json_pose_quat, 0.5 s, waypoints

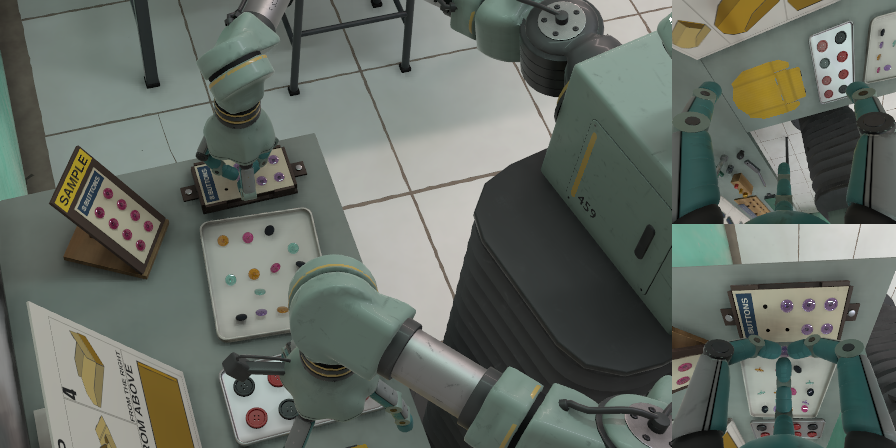R 411 -383 47, 0 0 -100, -72 69 1, 10, tips 0 -12 133, 11 7 133, -12 6 133. L 524 59 241, 0 0 -100, 0 -100 0, 142, tips 0 82 147, 71 -41 147, -71 -41 147. Base. Camera 781 456 1331, -29 -46 -84, -88 48 4
{"right": {"position": [0.411, -0.383, 0.047], "rotation": [0.002, 0.391, -0.920, -0.002], "gripper": 0.010, "thumb": [0.000, -0.012, 0.133], "index": [0.011, 0.007, 0.133], "middle": [-0.012, 0.006, 0.133]}, "left": {"position": [0.524, 0.059, 0.241], "rotation": [0.001, -1.000, 0.000, 0.001], "gripper": 0.142, "thumb": [0.000, 0.082, 0.147], "index": [0.071, -0.041, 0.147], "middle": [-0.071, -0.041, 0.147]}, "base": [0.000, 0.000, 0.000]}

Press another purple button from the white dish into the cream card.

{"right": {"position": [0.405, -0.393, 0.035], "rotation": [0.002, 0.412, -0.911, -0.003], "gripper": 0.000, "thumb": [0.000, -0.010, 0.131], "index": [0.008, 0.005, 0.131], "middle": [-0.009, 0.005, 0.131]}}
